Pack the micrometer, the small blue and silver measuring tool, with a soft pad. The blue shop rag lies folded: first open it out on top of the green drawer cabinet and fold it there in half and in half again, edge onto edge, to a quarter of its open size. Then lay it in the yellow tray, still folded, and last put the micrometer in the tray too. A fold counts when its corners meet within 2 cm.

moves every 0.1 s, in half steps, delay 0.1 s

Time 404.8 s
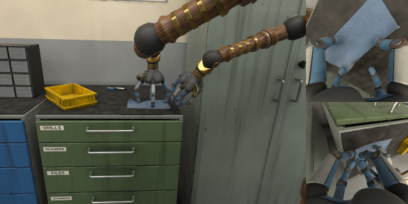C518 R536578515453580538441440553022t500478680i520500679m500520679r481500679e667488510 L501591540501600498400501495131t500575679i575500679m499425679r424500679e498504438

R565454451492500486500e526468523 L500464493501494503500r501500500e491482499
R565454448488502481500e515464518 L497462486502484501500t500499500m501500499
R564456445487502478500e507462516 L494468480500474500500
R564456445486502477500e506466513 L491474476500468500500
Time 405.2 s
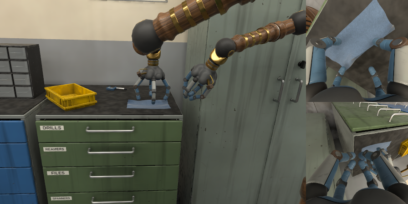C518 R550569504462586533436449557020t500480679i520500679m500520679r481500679e673480515 L500584539500600499401500486130t500575678i575500679m499425679r425500679e496501435

R563456447486502477500e503466511 L491478473500466500500
R565456448486500477500e499466509 L492478474500466500500t500501500
R552464457488500481500 L493478473500466500500
R528482477 L493478473500466500500
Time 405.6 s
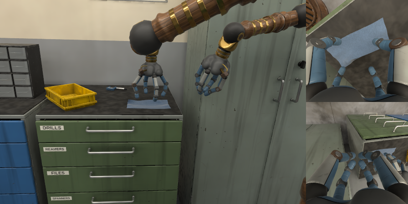C518 R563561494474593525430464561020t500480679i520500679m500520679r481500679e675475518 L498580534500600499407500463130t500574679i575500679m500425679r425500679e496502430

L492478471500464500500
R501498498499500497500 L491478473500464500500
L491478473500466500500
R502498497 L492478471500466500500e498502480
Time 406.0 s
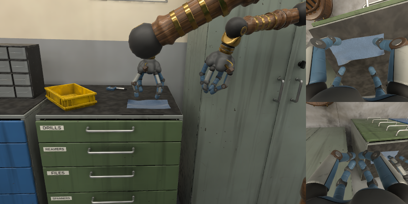C518 R566559491478595523428469562020t500480679i520500679m500520679r481500679e675473518 L495575528500600500423500436131t500575679i575500679m500425679r425500679e496505422

L495480478500472500500
L498490487500486500500
hold
hold
